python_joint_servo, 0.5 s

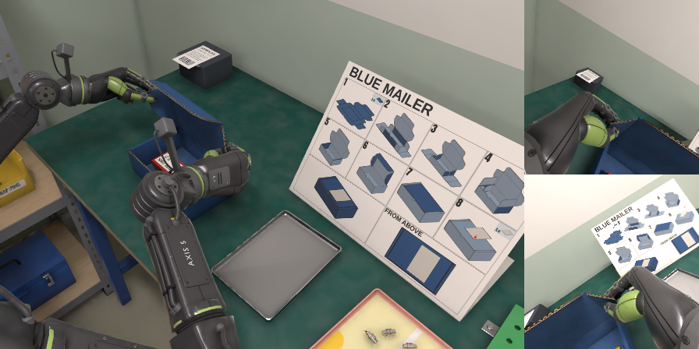R joints 34 33 -53 117 -12 -70 137, 556 -93 953, 68 60 -43, 66 -75 0, 0, tips 14 38 124, 23 50 126, 6 52 126, -10 40 60, -21 39 54. L joints 18 17 -6 105 31 -51 64, 596 165 953, 46 -78 -43, -86 -51 -1, 0, tips 15 -39 124, 24 -51 125, 6 -54 125, -10 -40 60, -21 -40 54. Torso joints 413. Base. Camera 84 -545 1506, 57 45 -69, 61 -79 0
right.servo_j([0.590, 0.580, -0.927, 2.045, -0.210, -1.215, 2.386])
right.gripper.move(0.000)
right.move_thumb(0.014, 0.038, 0.124)
right.move_index(0.023, 0.050, 0.126)
right.move_middle(0.006, 0.052, 0.126)
right.move_ring(-0.010, 0.040, 0.060)
right.move_little(-0.021, 0.039, 0.054)
left.servo_j([0.319, 0.301, -0.096, 1.834, 0.546, -0.890, 1.126])
left.gripper.move(0.000)
left.move_thumb(0.015, -0.039, 0.124)
left.move_index(0.024, -0.051, 0.125)
left.move_middle(0.006, -0.054, 0.125)
left.move_ring(-0.010, -0.040, 0.060)
left.move_little(-0.021, -0.040, 0.054)
torso.move(0.413)
base.move(0.000, 0.000, 0.000)

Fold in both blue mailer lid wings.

right.servo_j([0.571, 0.262, -1.025, 1.935, -0.559, -1.653, 2.491])
right.move_thumb(0.017, 0.050, 0.120)
right.move_index(0.021, 0.043, 0.123)
right.move_middle(0.005, 0.044, 0.122)
right.move_ring(-0.010, 0.041, 0.056)
right.move_little(-0.021, 0.041, 0.052)
left.servo_j([0.177, 0.056, -0.190, 2.009, -0.178, -0.973, 1.539])
left.move_thumb(0.017, -0.052, 0.119)
left.move_index(0.022, -0.045, 0.122)
left.move_middle(0.005, -0.045, 0.122)
left.move_ring(-0.010, -0.041, 0.056)
left.move_little(-0.021, -0.041, 0.052)
torso.move(0.412)
